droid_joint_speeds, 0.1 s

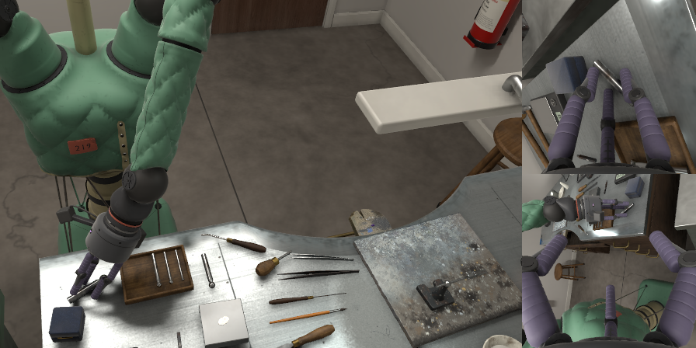R joints 37 -26 30 130 69 48 62, 390 -228 230, 65 58 -49, 50 -81 -29, 102. L joints -11 35 34 79 34 18 62, 594 -68 21, 25 -53 -81, -96 0 -29, 31. Torso joints 280. Camera 1108 7 873, -61 29 -74, 31 95 11

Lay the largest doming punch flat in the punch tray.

[0.00, 0.00, 0.00, 0.00, 0.00, 0.00, 0.00, 0.00, 0.00, 0.00, 0.00, 0.00, 0.00, 0.00, 0.00, 0.89, 0.000]
